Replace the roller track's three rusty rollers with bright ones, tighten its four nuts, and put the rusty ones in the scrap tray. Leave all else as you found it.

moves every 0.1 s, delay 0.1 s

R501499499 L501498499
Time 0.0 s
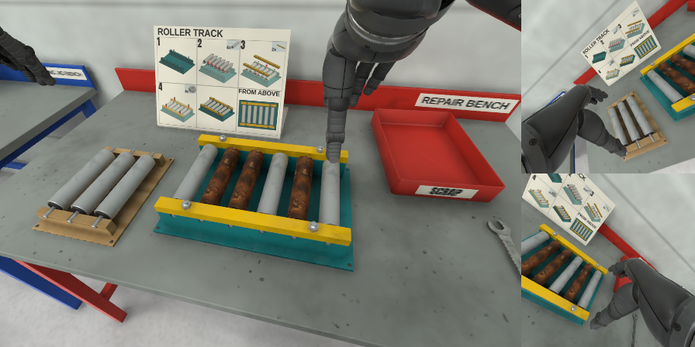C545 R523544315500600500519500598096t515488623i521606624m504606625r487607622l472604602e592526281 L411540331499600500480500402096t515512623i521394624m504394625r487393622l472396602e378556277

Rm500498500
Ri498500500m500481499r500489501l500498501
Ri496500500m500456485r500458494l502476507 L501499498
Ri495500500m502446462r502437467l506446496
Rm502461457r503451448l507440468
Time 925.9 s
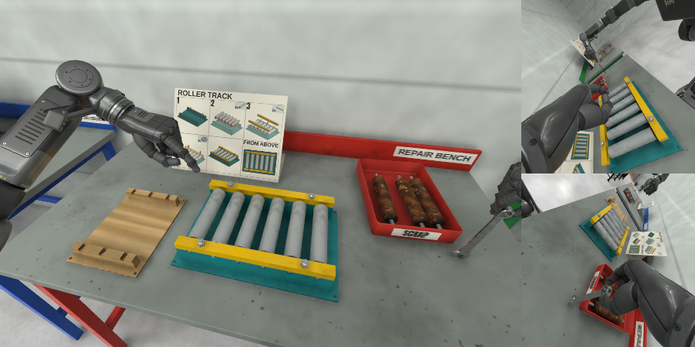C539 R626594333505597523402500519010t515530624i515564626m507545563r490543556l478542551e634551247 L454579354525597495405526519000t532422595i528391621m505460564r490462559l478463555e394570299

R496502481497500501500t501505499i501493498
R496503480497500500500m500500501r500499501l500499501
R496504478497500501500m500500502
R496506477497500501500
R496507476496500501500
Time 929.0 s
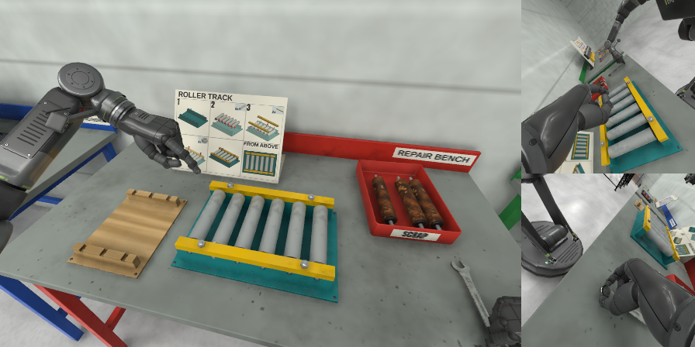C538 R618640289500600500402500519010t515529624i515564625m507545563r490543557l478542552e640561219 L454580354525597495405526519000t532422595i528391621m505460564r490462559l478463555e394571300

R499500500m500500501
R500501500l501499501
R500501500t501507498i501493498r500500501
R499501500
R499502500
R500503500
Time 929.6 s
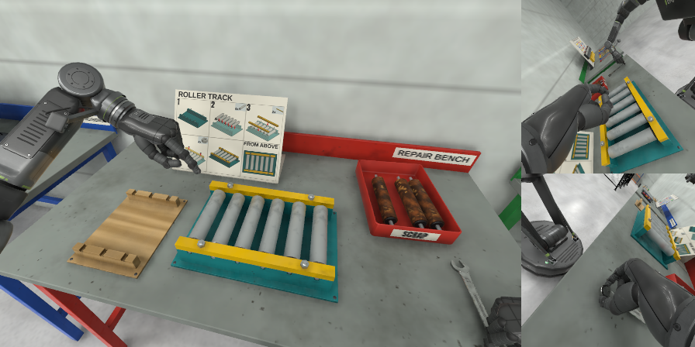C538 R618641289500600500402500519010t515529624i515565626m507544564r490542558l478541553e640561219 L454580354525597495405526519000t532422595i528391621m505460564r490462559l478463555e394571300

R500502499
R500499499t500509498i501492498
Rr500500499l500501499
Rm500500499
Rr500501498
Rl500500499
hold
Rt501507498i501493498
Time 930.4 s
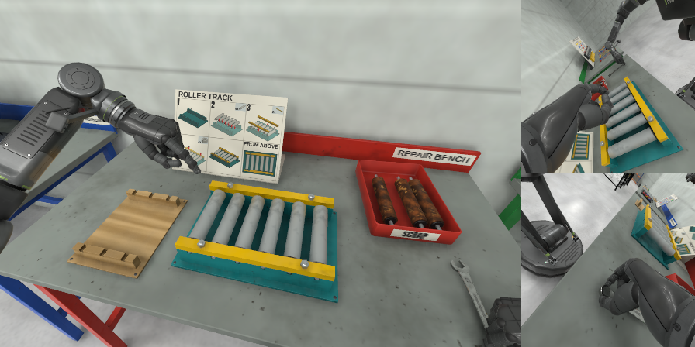C538 R618642289500600500402500519010t515529624i515564625m507544564r490543556l478542551e640561219 L454580354525597495405526519000t532422595i528391621m505460564r490462559l478463555e394571300

Rt500503499i500497499
Rt500499500i500501500l500500501
R499499500t500499500i500501500
Rt500498500i500502500
Rt500498500i500503500
Rt500495500i500506500m500500501r500499501
Rt500495500m500499505r500498504l501498503
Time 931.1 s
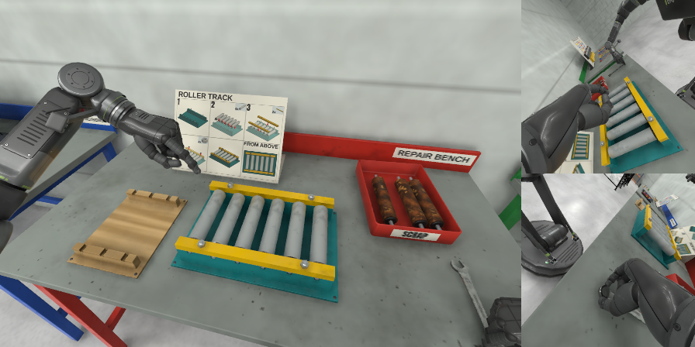C538 R618642289500600500402500519014t515527624i515567625m507544564r490543556l477542552e640561220 L454580354525597495405526519000t532422595i528391621m505460564r490462559l478463555e394571300

Rm500499507r500499503l501499502
Rm499499507r500499506l501499505
Rm499500505
Rm500500502r500500503l500500503
Rm500501502r500500502l500500502
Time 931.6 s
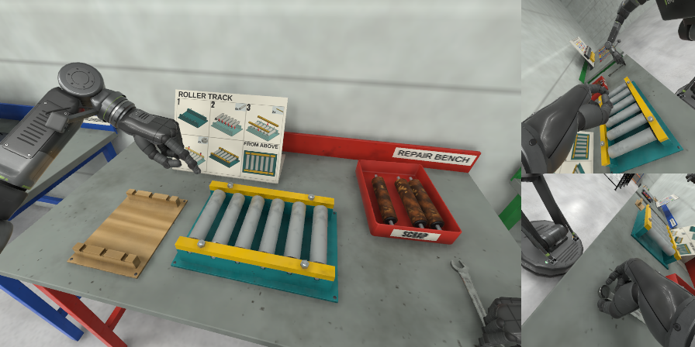C538 R618642289500600500402500519021t515522624i515572625m506543571r490541562l478540556e640561220 L454580354525597495405526519000t532422595i528391621m505460564r490462559l478463555e394571300

Rr500500502
R500498499t500498500i500502500
R500494499t500497500m500500501r500499501l501499501
R500488500r500499501
R499484500t501496500i500504500
R500483500t501498500i500502500
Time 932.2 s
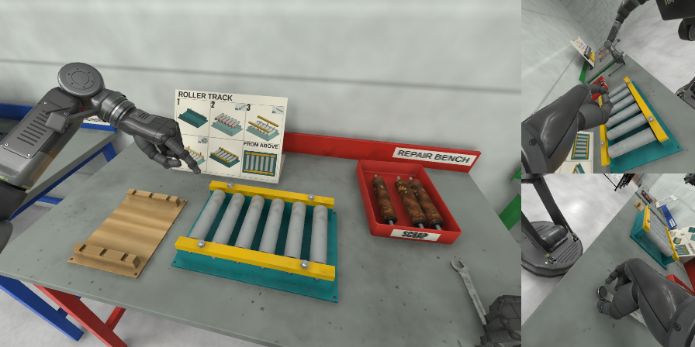C538 R618639289500600500402500519025t515519624i515574625m506544574r490540566l479539559e640561219 L454580354525597495405526519000t532422595i528391621m505460564r490462559l478463555e394571300

R500483500t500495500i500505500
R500482500t500498500i500501500
R495479503500505500500t500493500i500506500
R491476507500512500500t500498500i500502500
R488474510500515500500t500494500i500506500
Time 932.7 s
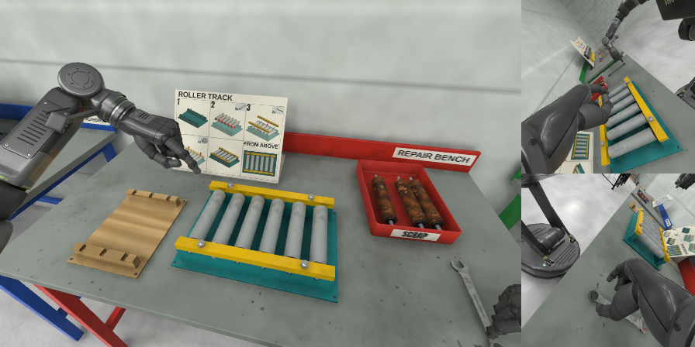C538 R617629290500600500403500524035t515513624i515581625m506544574r490540566l479539560e640559216 L454580354525597495405526519000t532422595i528391621m505460564r490462559l478463555e394571300

R488474511500515500500t500499500i500502500
R488474511501516500500t500494500i500506500
R489474511501516500500t500498500i500502500
R489474511500515500500t500493500i500506500
R489474511500515500500t500498500i500502500
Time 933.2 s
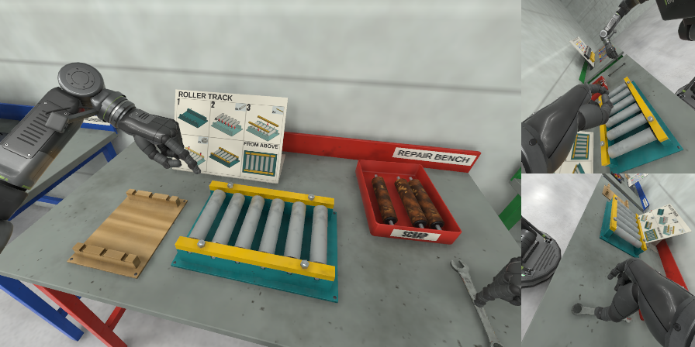C538 R611616296500600500413500550043t515508624i515586625m506544574r490540566l479539560e639557212 L454580354525597495405526519000t532422595i528391621m505460564r490462559l478463555e394571300

R488474511500516500500t500493500i500507500
R488474511500516500500t500497500i500503500
R488475510500515501500t500493500i500507500
R488475510501515501500t500497500i500503500
R488475511501515500500t500492500i500507500
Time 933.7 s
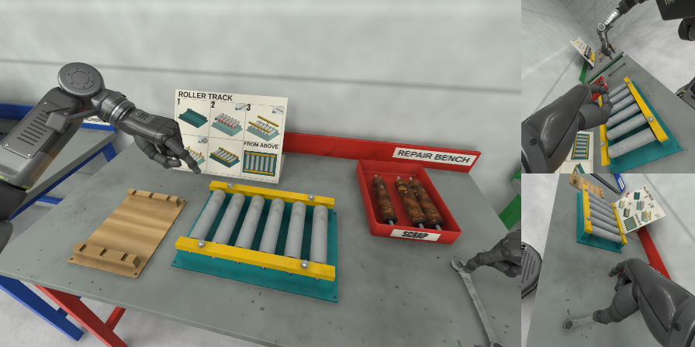C538 R605604301500600500429500570053t515501625i515594626m506544574r490540566l479539560e639556212 L454580354525597495405526519000t532422595i528391621m505460564r490462559l478463555e394571300

R489475510500515500500t500489498i500510498
R493483506500510500500
R497493502500504500500
R500498500
hold
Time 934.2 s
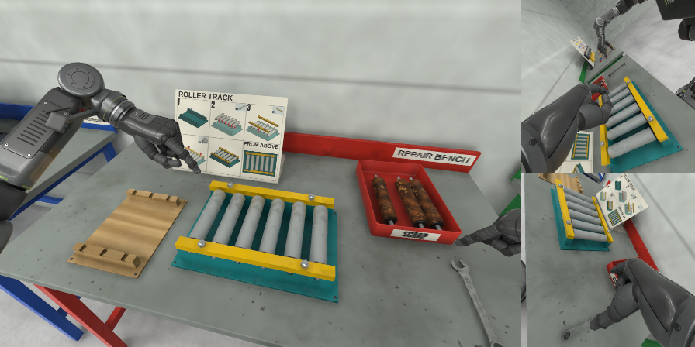C538 R601595306500600501444499583071t515488623i515604624m506544574r490540566l479539560e640555214 L454580354525597495405526519000t532422595i528391621m505460564r490462559l478463555e394571300

hold
hold
hold
hold
hold
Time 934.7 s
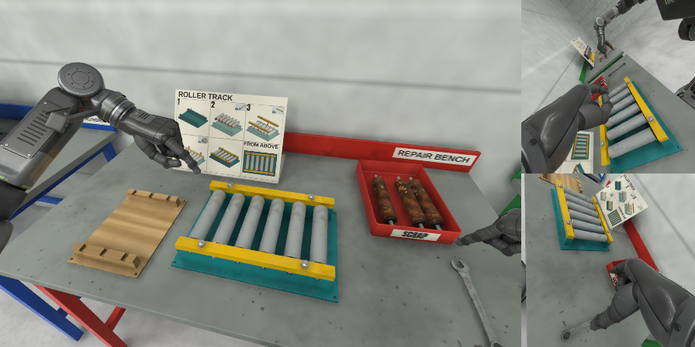C538 R601595306500600501444499583072t515488623i515604624m506544574r490540566l479539560e640555214 L454580354525597495405526519000t532422595i528391621m505460564r490462559l478463555e394571300

hold
hold
hold
